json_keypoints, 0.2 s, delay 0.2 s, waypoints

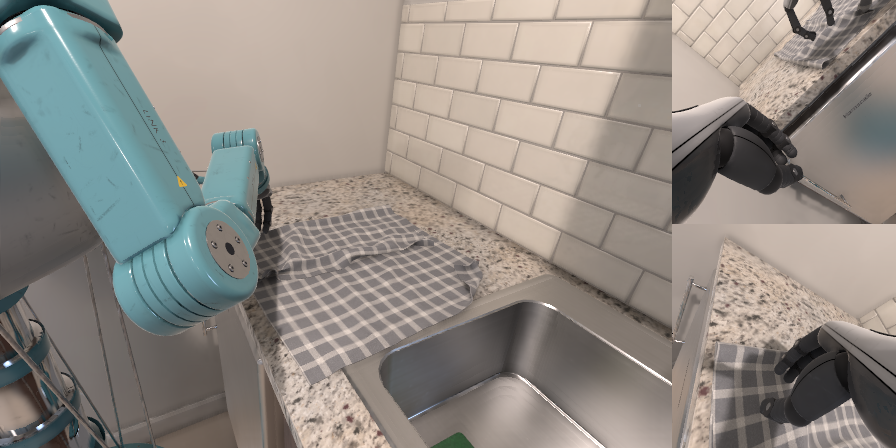R 333 -283 965, -1 0 -100, 98 19 -1, 32, tips 15 23 125, 21 70 125, 4 70 125. L 308 32 954, 12 -13 -98, -66 73 -18, 10, tips 15 -34 124, 21 -59 125, 4 -60 125. Camera -243 -619 1324, 85 25 -46, 30 -95 5
{"right": {"points": [334.5, -282.6, 1085.2, 307.8, -288.3, 965.5, 358.9, -278.1, 964.9], "thumb": [15.0, 22.9, 124.6], "index": [20.8, 70.1, 125.2], "middle": [3.8, 70.1, 125.4]}, "left": {"points": [293.8, 47.6, 1072.5, 298.0, 42.6, 951.7, 317.7, 20.8, 957.0], "thumb": [15.1, -34.4, 124.2], "index": [20.8, -58.9, 125.4], "middle": [4.2, -59.5, 124.9]}}

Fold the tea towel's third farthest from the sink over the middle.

{"right": {"points": [341.5, -259.7, 1071.2, 316.9, -271.8, 951.4, 364.0, -247.9, 951.0], "thumb": [14.8, 22.5, 124.6], "index": [20.7, 70.0, 125.2], "middle": [3.8, 70.0, 125.4]}, "left": {"points": [293.9, 47.2, 1071.6, 297.9, 42.6, 950.8, 317.9, 20.9, 956.0], "thumb": [15.2, -34.5, 124.2], "index": [21.0, -58.7, 125.2], "middle": [4.3, -59.7, 125.0]}}
